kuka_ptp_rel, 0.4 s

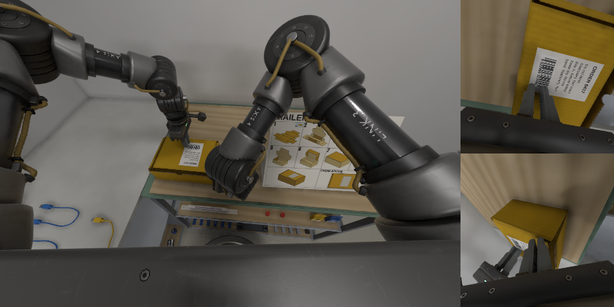R joints 104 -16 -122 130 -69 -55 -37, 406 59 112, 57 42 -70, -79 7 -60, 3. L joints 109 17 -127 99 -57 14 -107, 534 173 109, -1 0 -100, -99 12 1, 11. Torso joints 720. Base. Head -1 54. Camera 123 -2 606, 58 -1 -81, -2 -100 0

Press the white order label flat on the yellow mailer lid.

R: PTP_REL {A1 -0.19, A2 0.38, A3 0.11, A4 -0.20, A5 0.37, A6 0.04, A7 -0.83}
R: GRIP(6.6)
L: PTP_REL {A1 -0.97, A2 -0.30, A3 -0.29, A4 -0.90, A5 0.38, A6 -0.41, A7 -0.44}
